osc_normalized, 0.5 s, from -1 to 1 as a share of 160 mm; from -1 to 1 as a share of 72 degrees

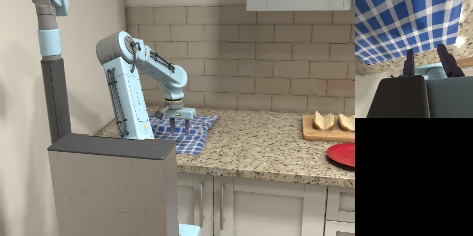R 494 59 983, -1 1 -100, -10 -99 -1, 44. Base. Camera -974 -385 1541, 91 27 -32, 27 -96 -3

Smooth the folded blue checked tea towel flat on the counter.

[-0.116, -0.158, -0.293, 0.001, 0.000, 0.041, -0.22, 0.000, 0.000, 0.000]
